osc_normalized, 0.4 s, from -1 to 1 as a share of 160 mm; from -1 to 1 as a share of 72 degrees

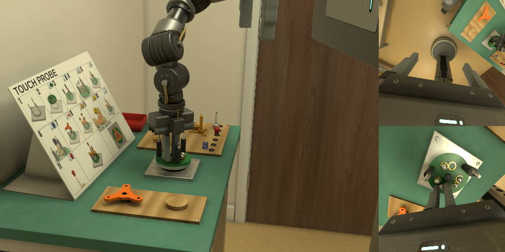R 439 -286 46, 0 0 -100, -95 -32 0, 13. L 366 128 452, 0 0 -100, 0 -100 0, 110. Camera 638 967 592, -18 -92 -34, -98 18 3

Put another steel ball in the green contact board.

[0.001, 0.000, -0.004, 0.000, 0.000, 0.000, 0.50, 0.000, 0.000, 0.000, 0.000, 0.000, 0.000, -1.00]
